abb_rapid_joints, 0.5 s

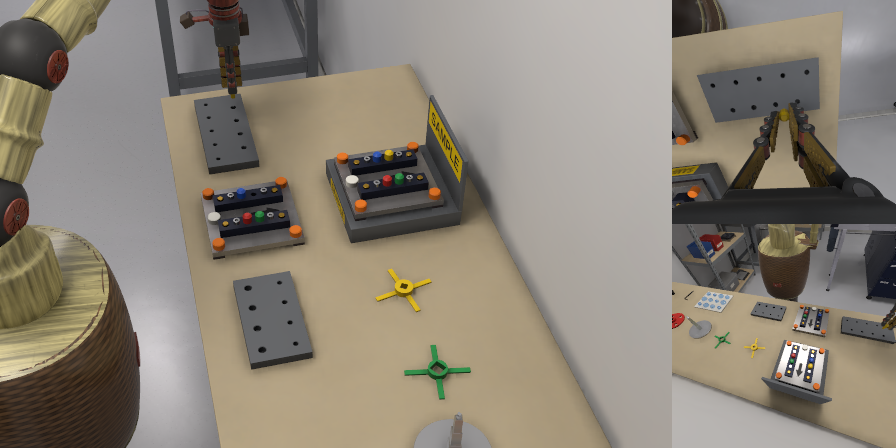R joints -55 48 21 54 0 55 60, 471 634 112, 1 2 -100, 9 100 2, 16. Torso joints 265. Base. Camera 308 -1055 1298, 17 70 -69, 97 -23 0
MoveAbsJ [-55.1,47.9,21.1,54.2,0.2,55.3,59.9], vmax, fine, tool0;
g_MoveTo 15.6;
Set_torso [264.6];
Set_base [0.0,0.0,0.0];

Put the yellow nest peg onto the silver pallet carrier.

MoveAbsJ [-49.4,32.2,29.3,71.4,0.3,46.3,54.2], vmax, fine, tool0;
g_MoveTo 0.1;
